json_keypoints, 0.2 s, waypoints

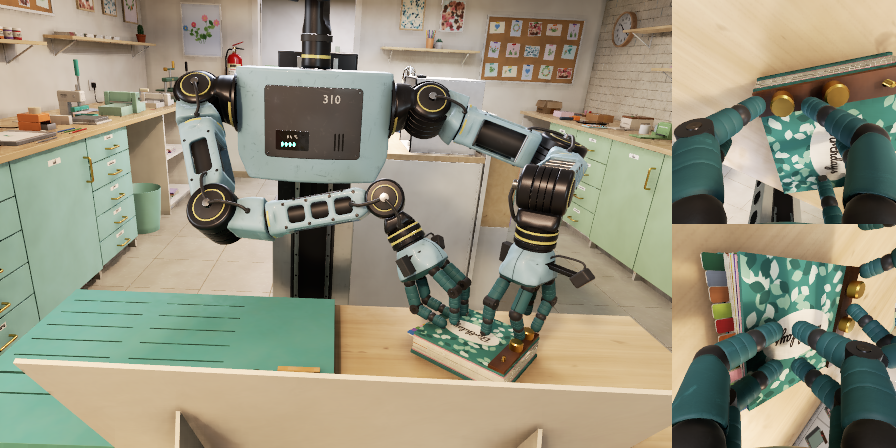R 395 248 53, 39 51 -77, 47 61 64, 6, tips 19 -8 129, 19 14 131, -19 14 131, -19 -9 128. L 423 350 60, 0 0 -100, 58 -81 0, 28, tips 18 21 131, 19 -23 131, -19 -56 131, -19 56 131. Base. Camera 1062 40 441, -94 2 -33, 0 100 4
{"right": {"points": [348.2, 187.5, 145.2, 389.1, 240.4, 44.7, 401.6, 256.3, 61.6], "thumb": [18.6, -8.4, 128.9], "index": [18.6, 14.1, 130.6], "middle": [-18.6, 14.3, 130.8], "ring": [-18.6, -8.7, 128.5]}, "left": {"points": [423.2, 349.8, 180.1, 436.9, 330.1, 60.1, 409.0, 369.0, 60.1], "thumb": [18.5, 21.4, 130.9], "index": [18.6, -22.7, 131.4], "middle": [-18.6, -56.0, 130.7], "ring": [-18.6, 56.1, 131.0]}, "base": [0.0, 0.0, 0.000]}

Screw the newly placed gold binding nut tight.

{"right": {"points": [348.4, 186.4, 141.8, 388.3, 237.7, 39.6, 403.5, 257.3, 60.6], "thumb": [18.6, -14.6, 131.3], "index": [18.6, 13.6, 130.7], "middle": [-18.6, 14.4, 130.8], "ring": [-18.6, -13.6, 130.4]}, "left": {"points": [438.3, 343.2, 179.4, 462.6, 343.6, 59.4, 414.5, 340.9, 59.4], "thumb": [18.5, 21.3, 131.0], "index": [18.6, -23.0, 131.8], "middle": [-18.6, -56.5, 130.6], "ring": [-18.6, 57.2, 130.9]}, "base": [-0.3, 0.5, 0.000]}
